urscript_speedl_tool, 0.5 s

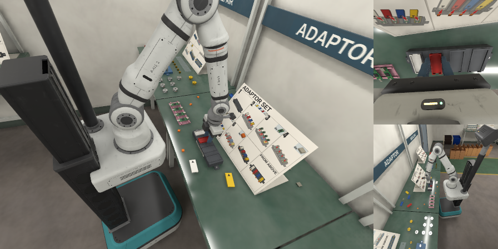R 153 635 555, -6 100 6, 33 7 -94, 29. Base. Camera 1480, 5 70 71, 100 -7 0

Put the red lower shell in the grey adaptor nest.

speedl(in_tool([0.003, 0.004, 0.004, -0.10, 0.05, 0.00]), a=5)
rq_move(255)
set_base([0.000, 0.000, 0.000])
